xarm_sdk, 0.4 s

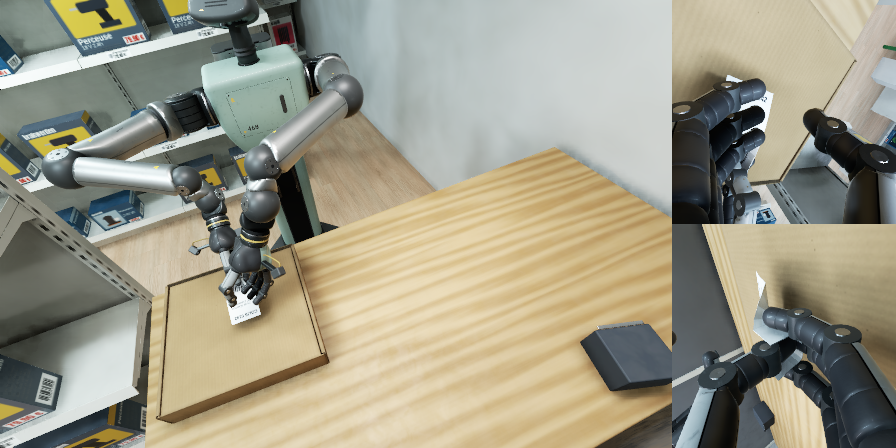R 576 -229 142, 79 0 -61, -61 6 -79, 0, tips 0 1 142, 23 -6 143, 0 11 150, -23 -5 144. L 675 -205 207, 27 -50 -82, 40 -72 57, 30, tips 0 25 145, 23 -23 146, 0 -23 146, -23 -23 146. Base. Camera 1085 -46 805, -65 14 -74, 34 93 -12
right.set_servo_cartesian([576.4, -229.0, 142.0, -127.9, 2.7, -91.9])
right.set_gripper_position(0)
right.move_thumb(0.0, 0.5, 141.6)
right.move_index(23.0, -6.0, 143.4)
right.move_middle(0.0, 10.6, 149.7)
right.move_ring(-23.0, -4.7, 143.5)
left.set_servo_cartesian([674.6, -205.4, 206.7, 145.3, 0.1, 29.0])
left.set_gripper_position(204)
left.move_thumb(0.0, 24.8, 145.2)
left.move_index(23.0, -22.9, 146.4)
left.move_middle(0.0, -23.1, 146.4)
left.move_ring(-23.0, -22.5, 146.4)
base.move(0.0, 0.0, 0.0)

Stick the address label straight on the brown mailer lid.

right.set_servo_cartesian([576.7, -229.2, 131.6, -127.9, 2.6, -91.9])
right.move_thumb(0.0, 8.2, 137.5)
right.move_index(23.0, -6.3, 143.4)
right.move_middle(0.0, -7.1, 142.4)
right.move_ring(-23.0, -4.0, 143.5)
left.set_servo_cartesian([669.3, -232.0, 182.6, 145.0, 0.2, 24.8])
left.set_gripper_position(201)
left.move_thumb(0.0, 24.8, 145.3)
left.move_index(23.0, -23.0, 146.4)
left.move_middle(0.0, -23.2, 146.4)
left.move_ring(-23.0, -22.7, 146.4)
base.move(0.0, 0.1, 0.0)
